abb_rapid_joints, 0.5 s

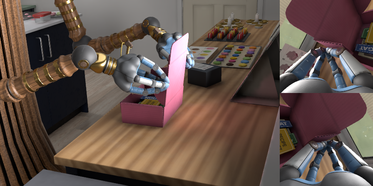R joints 80 15 -89 114 37 -50 69, 746 -116 972, 77 49 -41, 54 -84 0, 0, tips 0 -6 178, 9 2 180, -1 10 181, -10 1 179. L joints 77 15 -81 111 45 -53 60, 754 148 971, 75 -53 -41, -58 -82 0, 1, tips 0 9 179, 7 -2 180, 0 -12 182, -7 -2 180. Torso joints 419. Base. Camera 1202 -1338 1411, -38 86 -34, 92 39 -5
T_ROB_R: MoveAbsJ [79.9,15.0,-88.6,113.6,37.4,-50.1,68.6], vmax, fine, tool0;
T_ROB_R: g_MoveTo 0.0;
T_ROB_R: Set_thumb [0.0,-6.2,178.5];
T_ROB_R: Set_index [9.4,2.0,180.4];
T_ROB_R: Set_middle [-0.7,9.7,180.7];
T_ROB_R: Set_ring [-10.4,1.3,179.2];
T_ROB_L: MoveAbsJ [76.8,15.5,-80.8,111.0,45.5,-52.7,60.4], vmax, fine, tool0;
T_ROB_L: g_MoveTo 1.3;
T_ROB_L: Set_thumb [0.0,8.9,178.7];
T_ROB_L: Set_index [7.2,-1.5,179.6];
T_ROB_L: Set_middle [0.0,-12.0,181.7];
T_ROB_L: Set_ring [-7.4,-1.5,179.5];
Set_torso [418.5];
Set_base [0.0,0.0,0.0];

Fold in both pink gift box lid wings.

T_ROB_R: MoveAbsJ [94.8,14.3,-103.5,115.3,39.4,-45.5,65.5], vmax, fine, tool0;
T_ROB_R: Set_thumb [0.0,24.0,155.3];
T_ROB_R: Set_index [-37.4,0.1,139.5];
T_ROB_R: Set_middle [0.3,-37.6,139.6];
T_ROB_R: Set_ring [33.4,0.4,141.3];
T_ROB_L: MoveAbsJ [92.9,9.1,-92.6,113.1,48.0,-53.1,52.2], vmax, fine, tool0;
T_ROB_L: g_MoveTo 0.2;
T_ROB_L: Set_thumb [0.0,-21.8,155.3];
T_ROB_L: Set_index [-37.6,0.1,139.8];
T_ROB_L: Set_middle [0.0,38.2,138.7];
T_ROB_L: Set_ring [37.4,0.1,139.7];
Set_base [-0.2,0.0,0.0];
